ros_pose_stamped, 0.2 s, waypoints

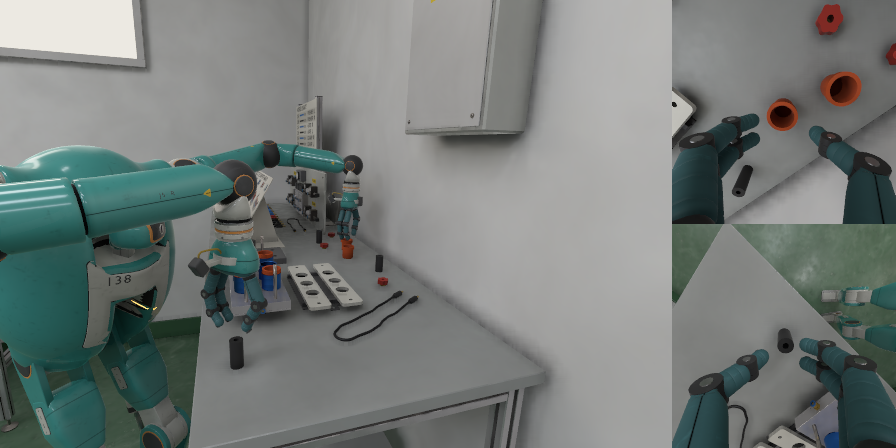R 490 -72 94, -4 0 -100, -100 4 4, 33, tips 0 -25 145, 12 25 147, -12 25 147. L 418 606 88, 0 -3 -100, 6 100 -3, 54, tips 0 37 145, 12 -35 147, -12 -35 146. Base. Camera 873 -506 390, -41 89 -22, 91 42 2
right_pose: {position: {x: 0.4895, y: -0.0719, z: 0.0939}, orientation: {x: 0.694, y: -0.719, z: -0.015, w: 0.013}}
right_gripper: {position: 0.0332}
right_thumb: {thumb_x: 0.0000, thumb_y: -0.0255, thumb_z: 0.1454}
right_index: {index_x: 0.0115, index_y: 0.0249, index_z: 0.1468}
right_middle: {middle_x: -0.0115, middle_y: 0.0247, middle_z: 0.1470}
left_pose: {position: {x: 0.4184, y: 0.6055, z: 0.0876}, orientation: {x: 0.028, y: 1.000, z: -0.013, w: 0.000}}
left_gripper: {position: 0.0542}
left_thumb: {thumb_x: 0.0000, thumb_y: 0.0365, thumb_z: 0.1453}
left_index: {index_x: 0.0115, index_y: -0.0349, index_z: 0.1466}
left_middle: {middle_x: -0.0115, middle_y: -0.0346, middle_z: 0.1463}
base: {forward: 0.0000, left: 0.0000, turn_left: 0.000}

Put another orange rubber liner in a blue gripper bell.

right_pose: {position: {x: 0.4894, y: -0.0716, z: 0.0942}, orientation: {x: 0.693, y: -0.721, z: -0.015, w: 0.013}}
right_gripper: {position: 0.0329}
right_thumb: {thumb_x: 0.0000, thumb_y: -0.0258, thumb_z: 0.1455}
right_index: {index_x: 0.0115, index_y: 0.0248, index_z: 0.1469}
right_middle: {middle_x: -0.0115, middle_y: 0.0245, middle_z: 0.1463}
left_pose: {position: {x: 0.4183, y: 0.6032, z: 0.0709}, orientation: {x: 0.035, y: 0.999, z: -0.013, w: -0.001}}
left_gripper: {position: 0.0540}
left_thumb: {thumb_x: 0.0000, thumb_y: 0.0365, thumb_z: 0.1452}
left_index: {index_x: 0.0115, index_y: -0.0352, index_z: 0.1465}
left_middle: {middle_x: -0.0115, middle_y: -0.0347, middle_z: 0.1462}
base: {forward: 0.0000, left: 0.0001, turn_left: 0.000}
